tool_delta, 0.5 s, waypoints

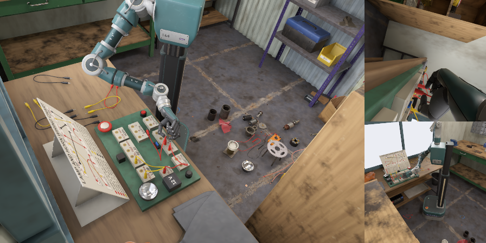R 57 942 737, -30 40 -87, 94 -4 -34, 8, tips 18 31 107, 18 64 108, 6 43 74, -10 40 66, -21 39 60. Base. Camera 1791, 10 74 67, 99 -14 0

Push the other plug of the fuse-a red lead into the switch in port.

R444502448500500500501t500499500i500500500m500501500r500500500l500500500
